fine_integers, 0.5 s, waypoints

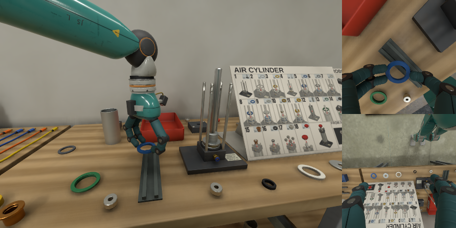R 306 -393 362, 2 0 -100, 0 100 0, 126, tips 0 -75 146, 12 74 147, -12 74 147. L 506 3 54, -1 0 -100, -74 -67 1, 40, tips 0 28 130, 12 -29 131, -12 -29 131. Base. Head -9 17. Camera 201 -14 241, 94 -14 -30, -15 -99 0
30642,-39255,36205,-6,31224,-56,12610,0,-7489,14559,1151,7363,14674,-1151,7363,14674,50605,313,5352,28658,-12712,-89,4028,0,2821,13005,1151,-2926,13077,-1152,-2909,13067,0,0,0,-1510,3003

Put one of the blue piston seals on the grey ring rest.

30634,-39255,36206,-5,31224,-46,12610,0,-7487,14560,1152,7360,14675,-1151,7360,14675,52458,-333,2560,28665,-12715,-8,2550,0,2358,12854,1152,-2555,12959,-1151,-2575,12969,9,-7,0,-1526,3002
